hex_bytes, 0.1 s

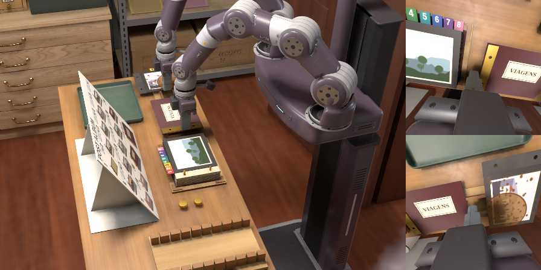R -106 1211 1765, 0 100 0, -27 0 96, 0. L -37 1213 1545, 1 100 -1, -27 1 96, 0. Base. Camera 2129, 1 63 78, 100 -2 0

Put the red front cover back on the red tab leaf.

800800800800800800FFF804806802800800800F6F800800800
